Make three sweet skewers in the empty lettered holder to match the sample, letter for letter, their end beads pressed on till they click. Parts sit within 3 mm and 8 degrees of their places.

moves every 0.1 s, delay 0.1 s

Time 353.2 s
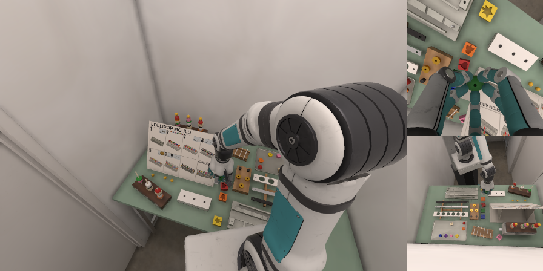C546 R509674347501600501429500570023t500480646i519494646m512516647r488516646l481494646e531536282

R446493492499506502500
R446495495500505502500
R445496499500505501500r509487492l513506492
R444496501499505501500
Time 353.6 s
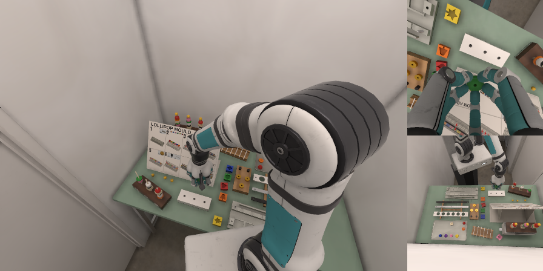C546 R485672345501600501435500576023t500480646i519494646m512516647r488516646l481494646e524537284

R444497504499505501500
R444498507500505501500
R444499508500505501500
R445499507500505501500
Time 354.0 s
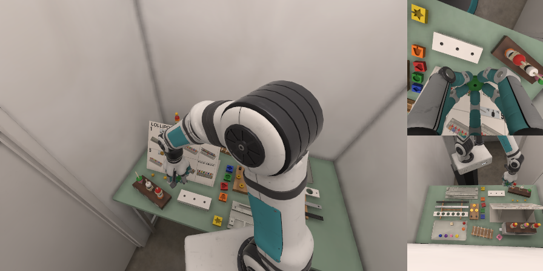C546 R458671348501600500442500581023t500480646i519494646m512516647r488516646l481494646e513542290

R446499507500505501500
R447499506500505501500
R452499505500505501500
R458499504500504501500
